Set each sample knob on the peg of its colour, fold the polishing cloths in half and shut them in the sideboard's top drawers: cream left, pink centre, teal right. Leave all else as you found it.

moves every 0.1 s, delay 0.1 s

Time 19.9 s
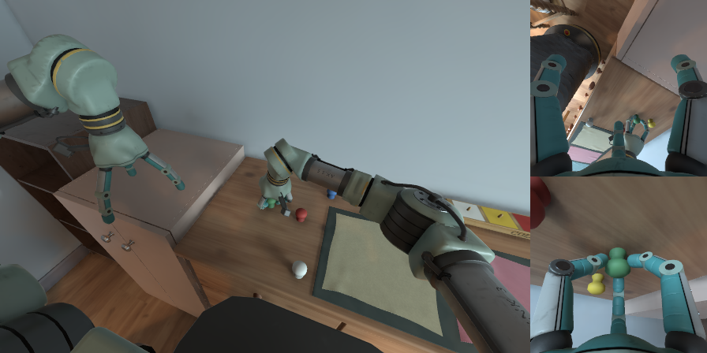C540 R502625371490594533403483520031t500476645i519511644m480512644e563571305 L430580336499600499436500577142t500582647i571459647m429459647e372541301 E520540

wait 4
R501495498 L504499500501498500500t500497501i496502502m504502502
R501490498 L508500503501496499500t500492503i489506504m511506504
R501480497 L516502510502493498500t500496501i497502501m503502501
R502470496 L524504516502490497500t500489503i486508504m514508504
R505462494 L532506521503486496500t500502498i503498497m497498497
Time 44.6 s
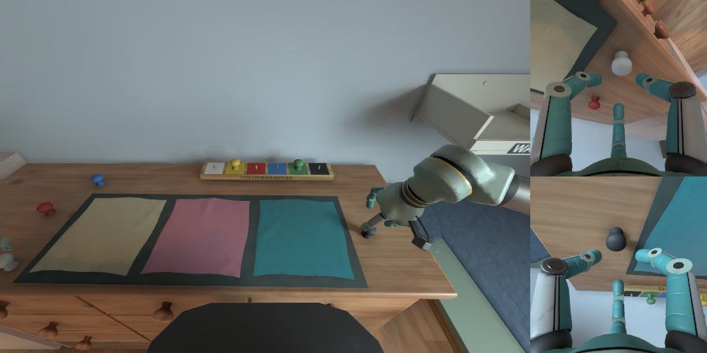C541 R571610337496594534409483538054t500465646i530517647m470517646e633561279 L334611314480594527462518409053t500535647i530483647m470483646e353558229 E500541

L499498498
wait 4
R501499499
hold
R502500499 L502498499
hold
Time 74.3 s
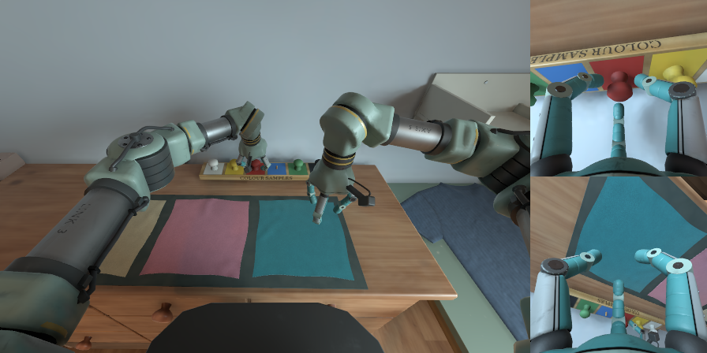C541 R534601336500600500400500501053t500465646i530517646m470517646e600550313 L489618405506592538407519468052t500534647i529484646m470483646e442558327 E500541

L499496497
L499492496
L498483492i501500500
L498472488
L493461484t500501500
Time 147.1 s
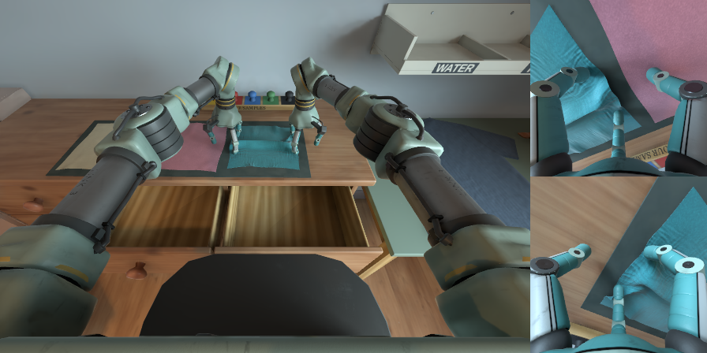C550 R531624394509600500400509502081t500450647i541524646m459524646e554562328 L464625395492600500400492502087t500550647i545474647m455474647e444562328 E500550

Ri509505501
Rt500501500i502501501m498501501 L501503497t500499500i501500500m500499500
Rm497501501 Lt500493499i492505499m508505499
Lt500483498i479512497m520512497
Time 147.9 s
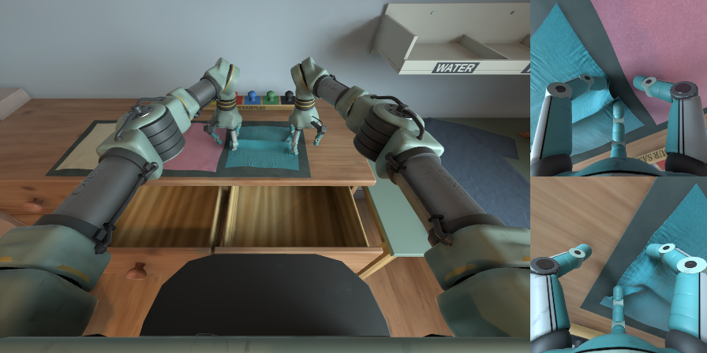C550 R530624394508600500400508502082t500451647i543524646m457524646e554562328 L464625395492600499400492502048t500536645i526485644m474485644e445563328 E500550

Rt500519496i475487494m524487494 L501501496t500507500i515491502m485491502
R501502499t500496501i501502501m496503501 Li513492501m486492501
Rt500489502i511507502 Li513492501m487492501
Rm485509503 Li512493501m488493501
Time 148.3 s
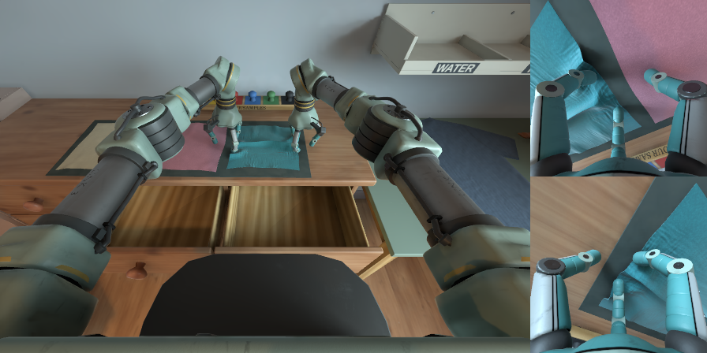C550 R530625394509600500400509502054t500460646i528516644m471517644e554563328 L465625395492600500400492502073t500547646i538478646m462478646e445562328 E500550

Ri514508502m488507502 Li510494501m489494501
Ri513507502m488507502 Li508495501m490494501
Ri512507501m487507501
Ri512507501
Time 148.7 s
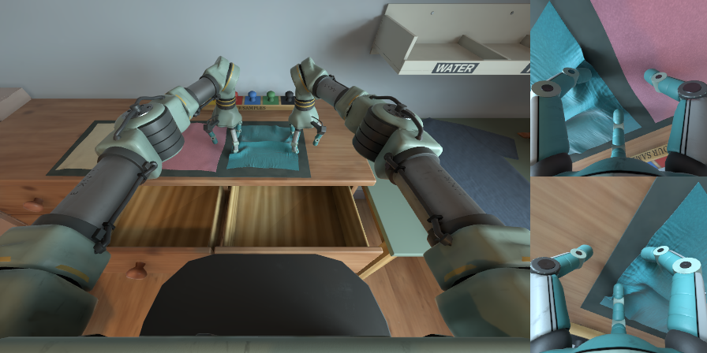C550 R530624394509600500400509502074t500453647i538522646m461522647e554562328 L465625396492600500400492502081t500547646i543475646m458476647e445562329 E500550

R499503497i511506501m491505500 Li506497500
Rt500501500i503501501m498501500 Lt500499500i500500501m498499500
Ri504502501m498501500 L502503497t500494500i493504500m507504500
Lt500486498i482510497m518510497
Rt500501500 Lt500478495i472515492m528515492
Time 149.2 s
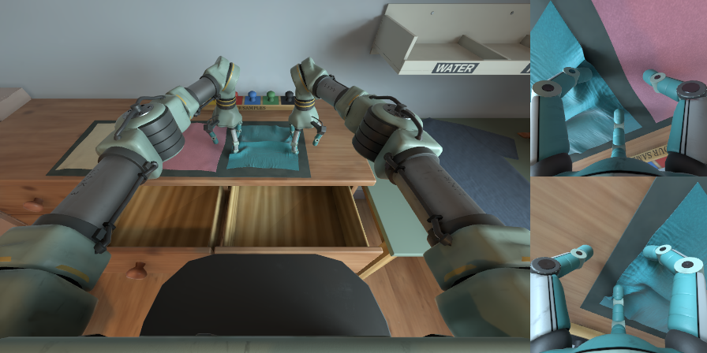C550 R530624394508600500400508502077t500453647i540523646m459523646e554562328 L465625395492600499400492503076t500544646i542477647m459478647e445562328 E500550

R499503497i501501501m500501501 Lt500504500i500499500m500499500
Rt500506499i493496500m507496500 Lm489493503
R499502497t500513497i484491497m516491497 Lt500513503
R499502497t500518496i477488494m523488494 Li512493502m486492502
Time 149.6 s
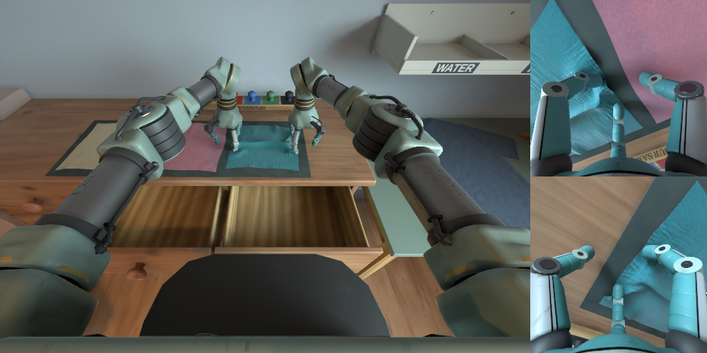C550 R530624394508600500400508502071t500457646i539521646m461521646e554562328 L465625395492600499400492502060t500542646i532482645m470483645e446562328 E500550

Rt500496501i502503501m497503501 L501501497i509494502m488493502
L501502497i509495501m488493501
Li509495502m487493502
Ri513508502m488507502 Li509494501m488493501
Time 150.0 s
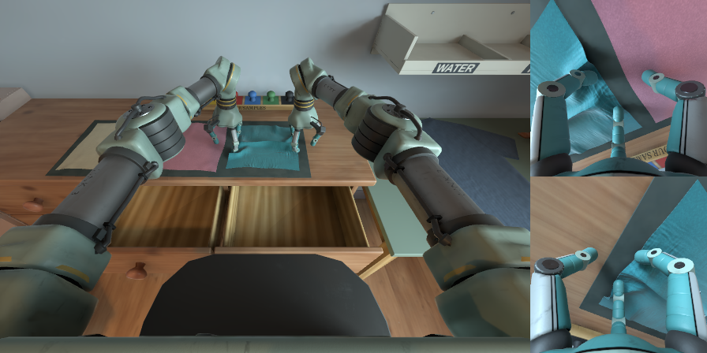C550 R530625394509600500400509502060t500458647i531518645m469518646e554562328 L465625395491600500400492502069t500544647i536480646m464479646e445562328 E500550

Ri512507501m489506501 Li510494502m489494501
Ri512507501m489506501
Ri511506501m489506501 Li511494501m491495501
R499503497i510506502
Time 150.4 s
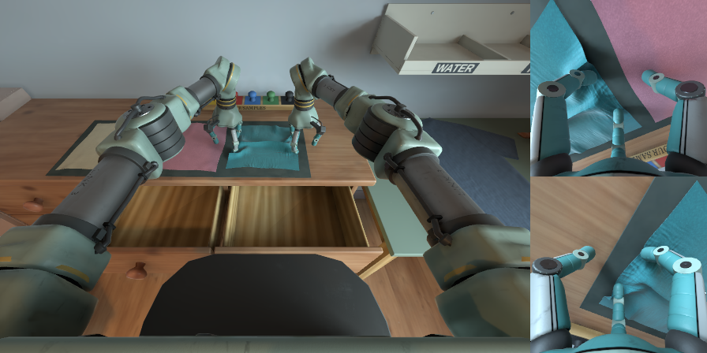C550 R530625394509600500400509502071t500456647i537521646m462522646e554562328 L465625396492600500400492502072t500544647i536479646m459476646e445562328 E500550

Rt500502500i502501501m499501501 Lt500499500i505497501m499500501
Rt500505499i495497500m506496500 Lt500496500i496502500m504502500
R499502497t500510498i488493498m513492498 L502503496t500490498i488507497m512507498
R499502497t500517496i478488494m523488494 Lt500482496i478512493m523513494
R500502497t500514497i480490495 Lt500483496i478512493m524513494
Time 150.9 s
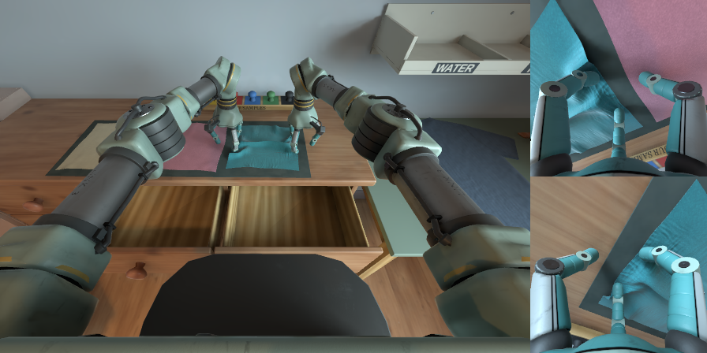C550 R530625394508600500400508502058t500463645i532518645m467518646e554562328 L465625396492600500400492503060t500537646i530483645m462480646e445562328 E500550

R500501497t500493502i507505503m494505502 L500501495t500506502i509495503m499498502
Ri515509505 L500499495m488492505
R499498496i516509505m484509505 Lm483489506
Ri514508503m488507503 Li512493503m484490504
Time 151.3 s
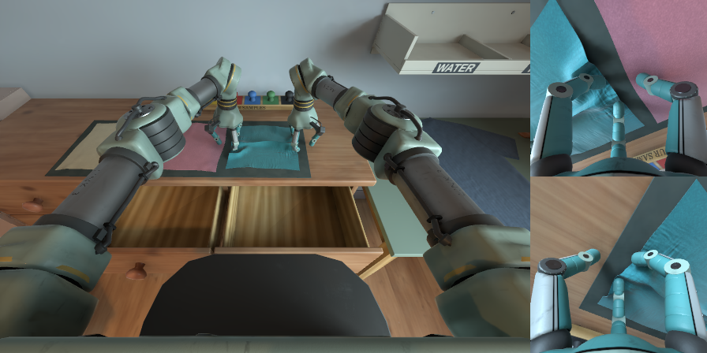C550 R530625394509600500400509502052t500462646i527516645m472516645e554562328 L465625395491600500400491502050t500537646i527484645m473485645e445562328 E500550

Ri512507502m490505502 L501502497i510494502m485490503
R499503498i512507501m490505501 Li510494502m486490502
Rm490505501 Li511494502m486491502
Ri511507502m490505502 Lm485491502
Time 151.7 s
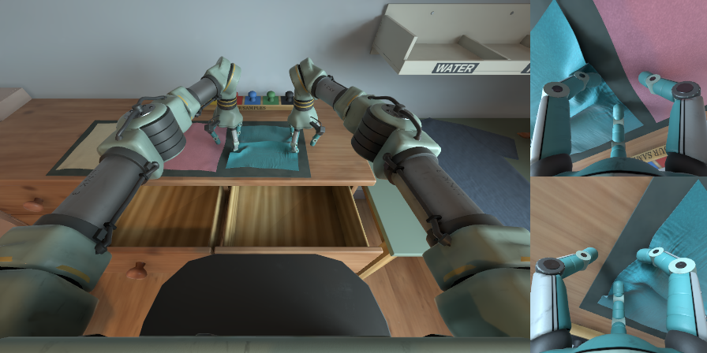C550 R530625394509600500400509502060t500460647i532518646m468519646e553562328 L465625396491600500400491502058t500539647i531482646m468481646e446562328 E500550

Rm490505502 Li511494501
Ri510507502m490506502 Li512493501m486492501
Ri510507502
Ri510507502m490506502
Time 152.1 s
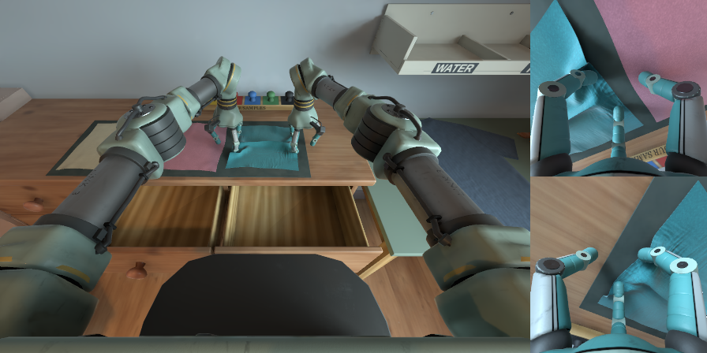C550 R530625394509600500400509502062t500460647i534519646m467519646e553562328 L465625396492600500400492502066t500539647i536479646m464479647e446562329 E500550

Rm489505501 Lm490493501
Ri511507502 Lm491494501
Rm489505501 Li506496501m492494501
Ri511508502 Lm493495501
Rm489505502 L501503497
R498501497 L501501496i505497502m494495502
R498497497m488505502 L501497496
R499492497 L501492496m495496501
R498487498m489504501 L502487497i504497501
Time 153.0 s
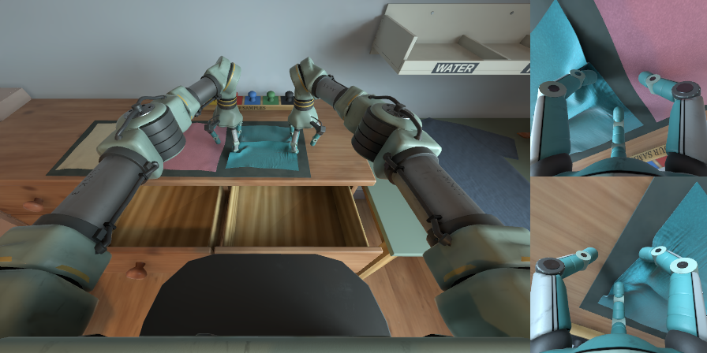C550 R530624394508600500400508502066t500460647i536521647m465521647e553562328 L465624395492600500400492502067t500539647i536479647m462478647e445562329 E500550

R496482498t500501500i508505500m493503499 L504483497t500499500i501499500m496497500
R492482497t500504500i494496499m507496499 L508482496t500497500i496502499m508505499
R486486496t500505500i493495499m509496499 L513486495500500499500t500496500i494504499m509506499
R483491496500500501500t500505500i492494499m510495499 L516491495t500495500i489507499m510506499
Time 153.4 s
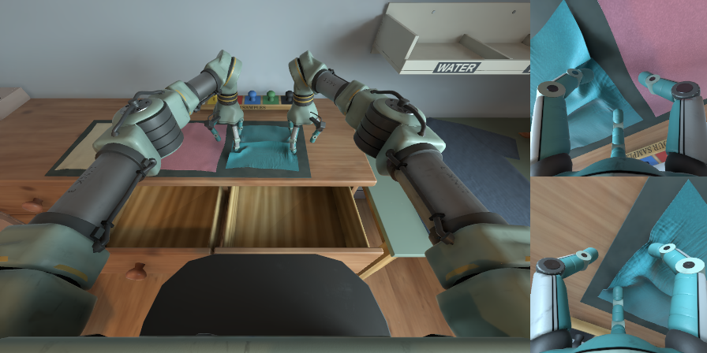C550 R528620393509600500400509502078t500461647i544527648m456524647e554559327 L467621395491600499400491502072t500538647i539477648m459475648e445559328 E500550

R482495497t500505500i490493499m511495499 L516495496t500498500i498502499m502501499
R485496497t500501500i492495500m506497500 L514497496500500499500t500490498i489506497m510506497
R488497497t500509498i490494498m509495498 L510498497t500498500i496502500m504503500
Rt500501500i497499500m503498500 L506498496500500499500t500499500
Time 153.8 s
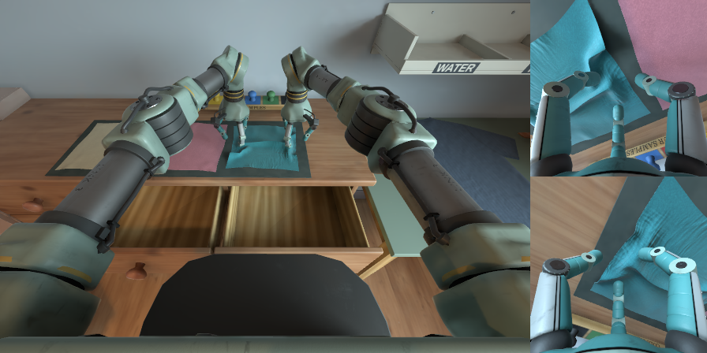C550 R523619393508600500400508502055t500467647i533518647m469518647e548558328 L472619395492600499400493503054t500533646i531482646m468481646e451558328 E500550

Rt500506499i492496498m507496498 Lt500497499i495503499m505503499
Rt500497501i499500501m500500501 Lt500501500i499500500m501500500
hold
Ri502501501 Li502499501
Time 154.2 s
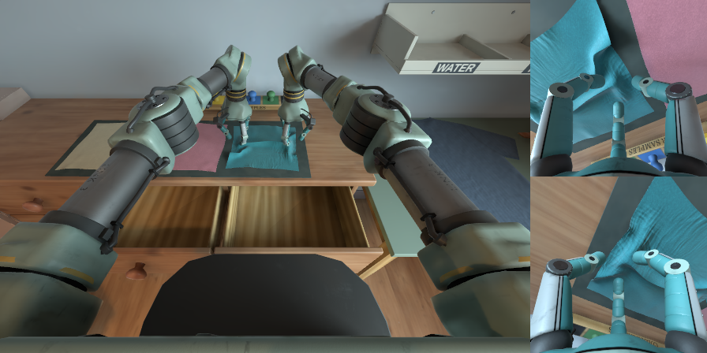C550 R521618393508600500400508502043t500471646i526515646m474515646e546558328 L473619395493600499400493502043t500529646i525485646m474485646e453558328 E500550

hold
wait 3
L498498494
hold
R500498495
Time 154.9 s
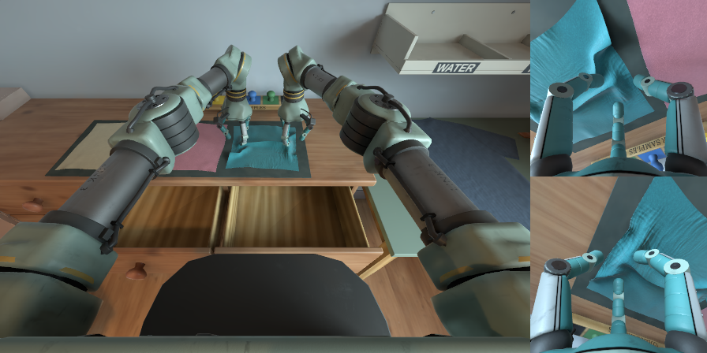C550 R521618393508600500400508502047t500468647i527516647m473516647e546558328 L474619395493600499400493503047t500532646i527484647m473484646e453558328 E500550

hold
hold
R501499497
Rt500501500i499499500m501499500 L500499496t500497500i498501500m502502500
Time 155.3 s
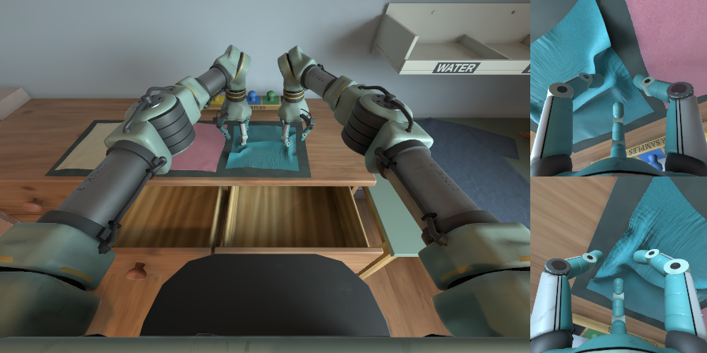C550 R521618393508600500400508502047t500468647i527516647m473516647e547558328 L473619394493600499400493503047t500532646i527484647m473484646e452558328 E500550

R499500497500500501500t500507498i491495497m509495497 L501500496t500494499i491505497m508505498
R497501497t500501500i498499500m501499500 L503501496t500498500i498501500m502501500
R494504498501500502500t500509497i489494496m511494496 L505504496500500499500t500492498i490506496m510505497
R493506499501500502500t500499501i502501501m498502501 L506507496500500498500t500501501i503498501m498499501
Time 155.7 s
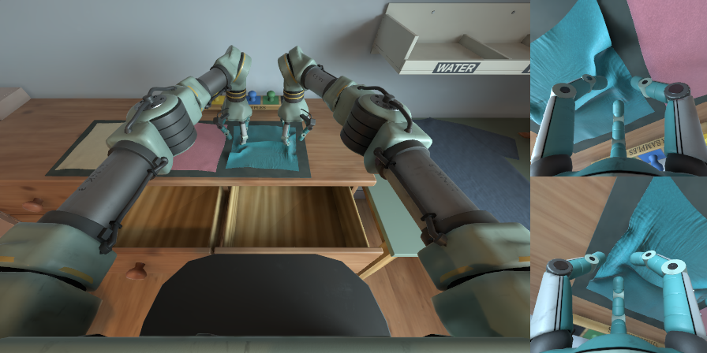C550 R521618393507600500400507502038t500472646i523513645m477513645e547558328 L474619395493600499400493502037t500528646i522487645m477487645e453558328 E500550

R494509499m497502501 L505510495
R496511498 L503511495
R497510497 L501509495
R499507496 L500506495t500501500
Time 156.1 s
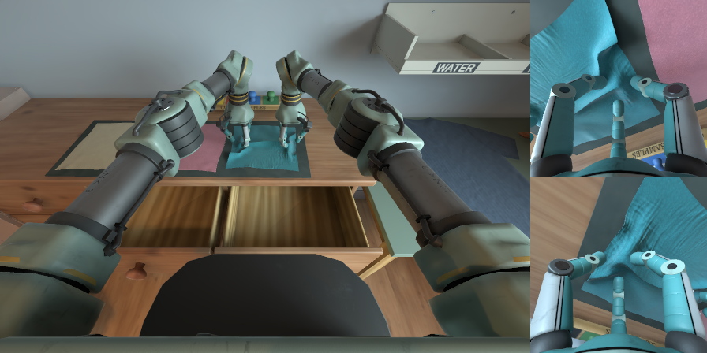C550 R519621394505600500400505502040t500472647i524514646m476514646e543559327 L476622395495600498400495503040t500528647i524486646m476486646e456559327 E500550

hold
hold
hold
hold
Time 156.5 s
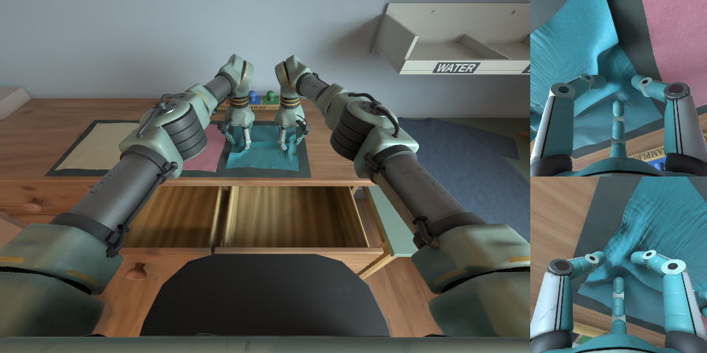C550 R518624394505600500400505502041t500471647i524514646m475515646e542561327 L476624395495600498400495502041t500529647i525486646m475486646e457560327 E500550

hold
R501499496 L499499495
R501500496 L499500495
R501501496 L499501495
L499501494
R501501496 L499501494
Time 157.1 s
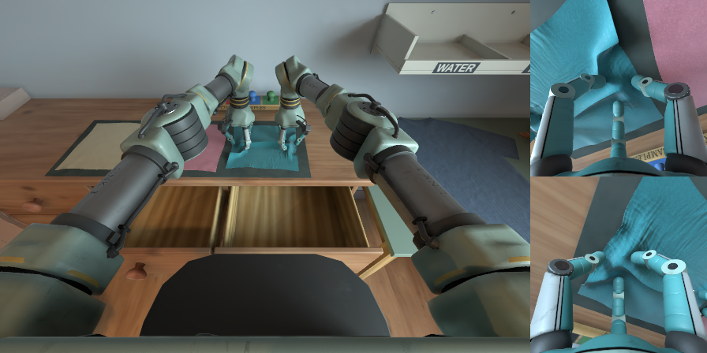C550 R518624394505600500400505502041t500471647i524514646m475515646e542561327 L476625395495600498400495502041t500529647i525486646m475486646e457560327 E500550

L498501494
R500501495 L498501495
R501501495
R501502496i501501500
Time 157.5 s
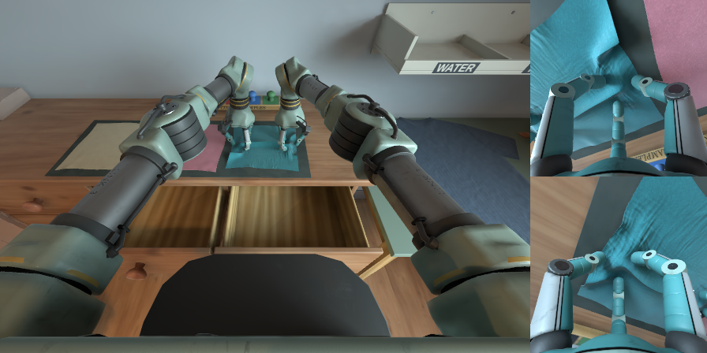C550 R518625394505600500400505502041t500471647i524514646m475515646e542561327 L476625395495600499400495503041t500529647i525485646m475485646e457561327 E500550

Lm499500501
Ri502501501
Ri502501501
Rm500500501
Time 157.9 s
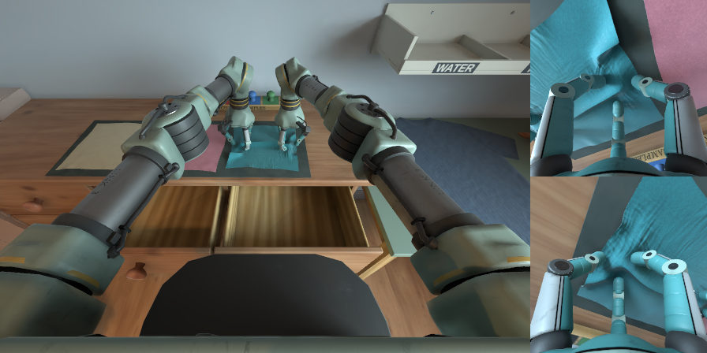C550 R518625394505600501400505502041t500471647i524514646m475515646e541561327 L476625395495600499400495503042t500529647i525485646m475485646e458561327 E500550

Ri502501502
Ri503501502
Rt500501500i502501502 Lt500499500m499500501
Rt500503499i498499499m503498499 Lt500497499i497502499m502502499
R500501496t500510497i489494496m512493496 L499501495t500490497i488507496m512507496
Rt500504499i495497498m505497498 Lt500496499i496503499m504503499
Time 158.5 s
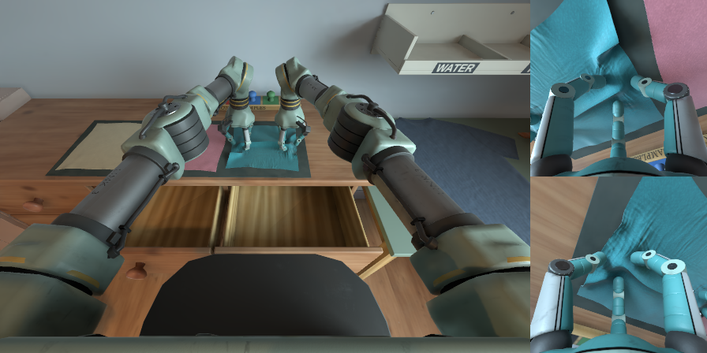C550 R518625394505600501400505502038t500473646i524513646m476514646e541561327 L476625395495600499400495503039t500527646i524486646m476486646e458561327 E500550

Rt500508497i488493495m512493495 Lt500490497i488507495m513508495
R501498495t500513495i484491492m516491492 Lt500503502i503498502m498499502
R501498495t500517492i479488488m521488488 L500499493t500496499i495503499m505503499
R500499495t500512495i486492493m514492493 Lt500504502i506497503m494497503
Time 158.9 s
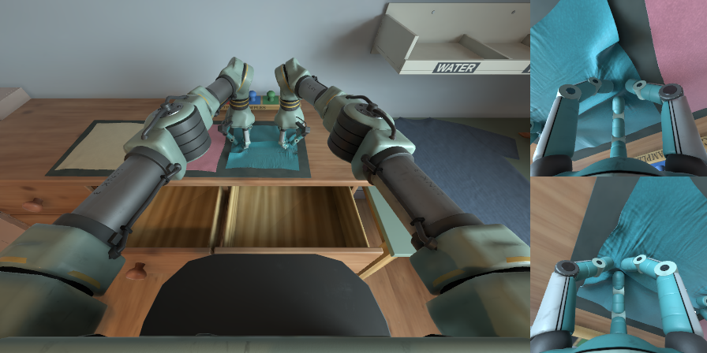C550 R518625394505600500400505502006t500487642i509505640m491505640e541562327 L476626395495600498400495502021t500520645i516491644m485491644e459561327 E500550

Rt500503500i494498499m506498498 Lt500503502i505497503m494496504
R500501495t500498503i498501502m502501502 L499500494t500504502
Rt500497503i500503502m500502502 Li505497502m494496503
Rt500497503i501503502m499503502 L499501495i505497502m493496503
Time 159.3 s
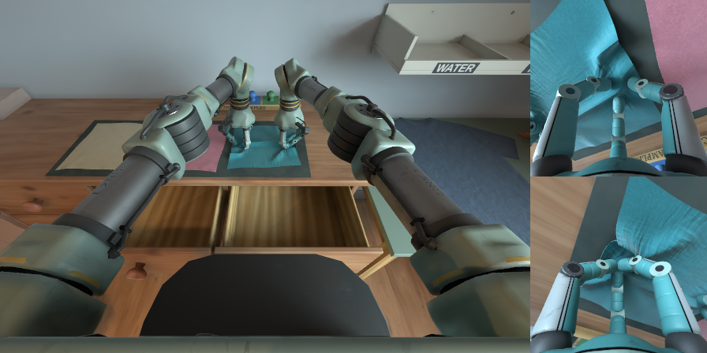C550 R518626394506600501400506502003t500490642i509503642m491503642e541562327 L476625395495600499400495502026t500523647i518490646m483491645e458561327 E500550

Ri501502502m499503502 Lm492495503
R501500497t500498502i502502503m497503503 Li506497502
Rt500497502i503502502 L499500495m491494503
Ri503502502 Lm490494503
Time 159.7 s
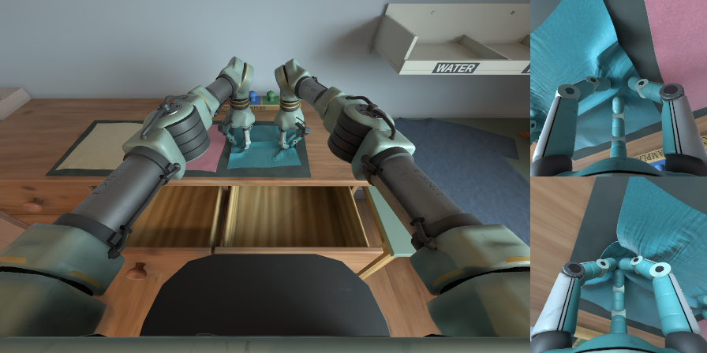C550 R518626394505600501400505502006t500488644i509505643m490506644e541562327 L476625395495600499400495502028t500524647i519489646m483490645e458561327 E500550

Rm497502502 Lt500499500i505498502m493496503
Rt500496502i503503502m496502502 Lt500497499i499501500m501501500
Rt500494502i506504502m494503502 L501500495t500490496i489507495m511507495
Rt500492502i508505503m492505503 Lt500496499i496503499m504502499
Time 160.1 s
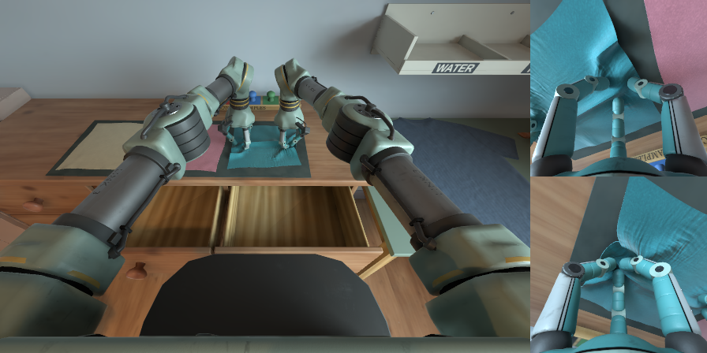C550 R518626394505600501400505502007t500488644i510505644m490506644e541562327 L476625395495600499400495502028t500522646i520489646m481489646e458561327 E500550

R500500496t500492502i508505503m492505503 Lt500491496i488507494m512507494
Rt500492502i509506503m491505503 L499499496t500502501i501499501m498499501
Rt500496502i506505503m494504503 Lt500504502i505497503m495497503
Rt500501500i500501501m500500501 L499500495t500502501i502499502m498499502
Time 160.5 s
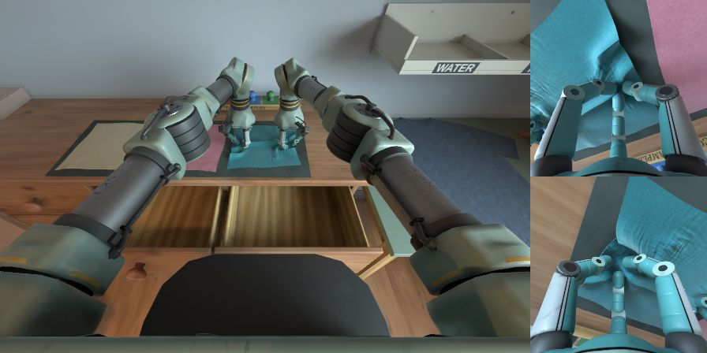C550 R518625394506600501400506502018t500481646i514507644m486508645e541562327 L476626395495600498400495502012t500516644i512493643m489494643e458561327 E500550

Rt500508497i492496497m508496497 L500501495t500492497i490506495m510506495
R500500496t500514494i485491492m516491492 Lt500483491i480512487m520511487
Ri485491491m515492491 L499500495t500484492i481511487m519511487
Rt500493503i508506504m492505504 Lt500491496i487506493m512506493
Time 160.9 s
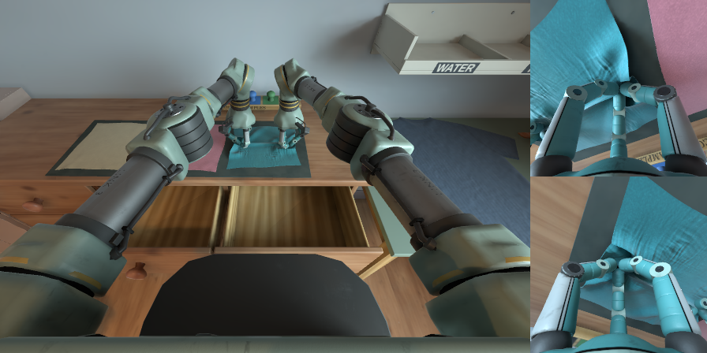C550 R518626394505600500400505502002t500491642i508503642m492503642e541562327 L476626395495600498400495502002t500510642i509497641m493497641e460561327 E500550

R501498496t500488505i510509505m489508505 Lt500495499i491503496m508503497
Rt500488505i511509506m488509506 Li490504496m508501497
Ri510507505m490507504 Lt500495498m509501496
Ri509506505m492507504 L499499495i489506494
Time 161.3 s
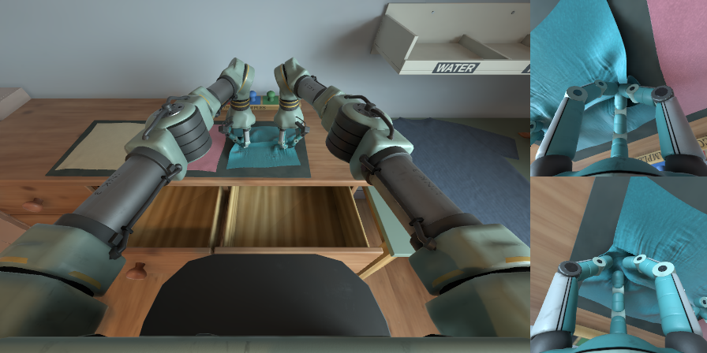C550 R518625395506600501400506502017t500481646i513508645m486507645e540561327 L476626395495600498400495503001t500509642i508495643m493500641e459561327 E500550

Ri509506504m492506503 Lm510502496
Rt500500501i510505504 Lt500495498i490506494m509501496
Rt500502500m493505503 Lt500499500i495503498m505499499
Ri510505504 Lt500500501i497502499m502497501
Rt500502499 Lt500502502i499501500m500496502
